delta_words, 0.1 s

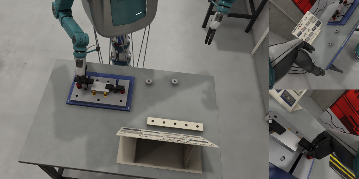R -235 1062 744, 0 100 0, -12 0 -99, 23, tips 15 28 124, 21 65 125, 5 66 125. L 448 921 956, 1 100 0, 41 0 91, 83, tips 15 2 125, 21 -95 126, 4 -96 125. Base. Camera 1180, 3 84 54, 100 -4 0

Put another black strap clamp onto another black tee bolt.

R down 1 close 15t502515496i500489497m500497499 L right 0 close 1t500500500m500500500 B500500500
